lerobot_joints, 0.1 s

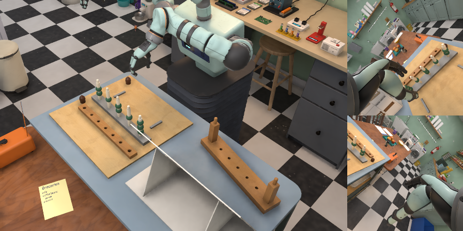R joints 54 139 -19 113 148 -74 40, 411 -376 292, 0 0 -100, 100 0 0, 81, tips 13 -10 103, 18 89 104, 3 90 105. L joints 125 63 -73 111 120 -108 111, 509 97 241, -1 0 -100, -100 -1 1, 52, tips 13 -8 105, 18 -73 105, 4 -72 105. Torso joints 158. Base. Camera 1132 942 993, -50 -53 -69, -75 66 4
{"right_j1.pos": 54.3, "right_j2.pos": 139.0, "right_j3.pos": -19.2, "right_j4.pos": 113.4, "right_j5.pos": 148.0, "right_j6.pos": -73.9, "right_j7.pos": 40.2, "right_grip.pos": 100, "right_thumb_x.pos": 12.6, "right_thumb_y.pos": -10.3, "right_thumb_z.pos": 103.3, "right_index_x.pos": 17.8, "right_index_y.pos": 89.0, "right_index_z.pos": 104.3, "right_middle_x.pos": 3.4, "right_middle_y.pos": 89.6, "right_middle_z.pos": 105.3, "left_j1.pos": 124.8, "left_j2.pos": 63.4, "left_j3.pos": -73.1, "left_j4.pos": 110.7, "left_j5.pos": 120.0, "left_j6.pos": -107.7, "left_j7.pos": 110.5, "left_grip.pos": 65, "left_thumb_x.pos": 12.9, "left_thumb_y.pos": -7.7, "left_thumb_z.pos": 104.7, "left_index_x.pos": 17.7, "left_index_y.pos": -72.7, "left_index_z.pos": 105.2, "left_middle_x.pos": 3.5, "left_middle_y.pos": -72.4, "left_middle_z.pos": 105.3, "t1.pos": 158.3, "forward.pos": 0.0, "left.pos": 0.0, "turn_left.pos": 0.0}

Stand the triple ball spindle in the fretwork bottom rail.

{"right_j1.pos": 54.2, "right_j2.pos": 139.1, "right_j3.pos": -19.1, "right_j4.pos": 113.4, "right_j5.pos": 148.0, "right_j6.pos": -73.9, "right_j7.pos": 40.3, "right_grip.pos": 100, "right_thumb_x.pos": 12.6, "right_thumb_y.pos": -10.3, "right_thumb_z.pos": 103.3, "right_index_x.pos": 17.8, "right_index_y.pos": 89.0, "right_index_z.pos": 104.3, "right_middle_x.pos": 3.4, "right_middle_y.pos": 89.6, "right_middle_z.pos": 105.3, "left_j1.pos": 119.9, "left_j2.pos": 66.7, "left_j3.pos": -72.0, "left_j4.pos": 110.1, "left_j5.pos": 115.8, "left_j6.pos": -105.0, "left_j7.pos": 104.8, "left_grip.pos": 61, "left_thumb_x.pos": 12.9, "left_thumb_y.pos": -8.3, "left_thumb_z.pos": 104.7, "left_index_x.pos": 17.7, "left_index_y.pos": -70.1, "left_index_z.pos": 105.4, "left_middle_x.pos": 3.5, "left_middle_y.pos": -69.9, "left_middle_z.pos": 105.3, "t1.pos": 158.4, "forward.pos": 0.0, "left.pos": -0.2, "turn_left.pos": 0.0}
